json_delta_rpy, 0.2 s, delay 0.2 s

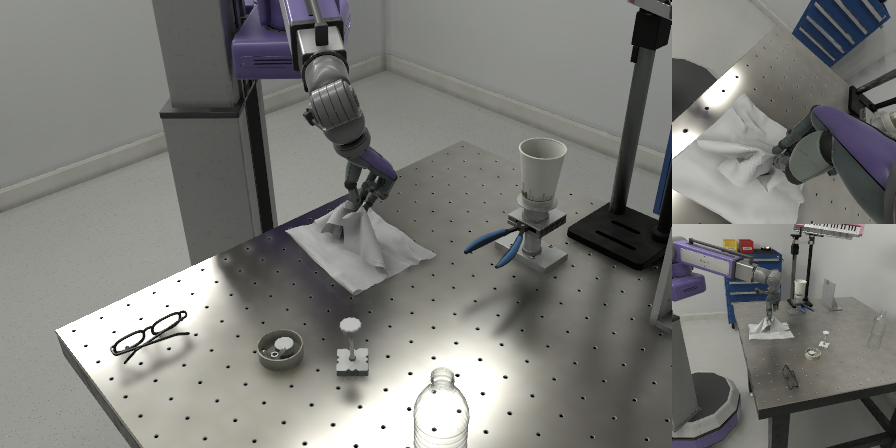R 221 -473 87, -21 -16 -97, 76 60 -26, 0, tips 15 39 122, 24 48 119, 6 49 123, -8 29 64, -17 31 57. Camera 336 -1621 805, -12 83 -55, 99 11 -5

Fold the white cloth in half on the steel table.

{"arm": {"position": {"x": 0.7, "y": 1.0, "z": -1.6}, "grip": 0.01}}
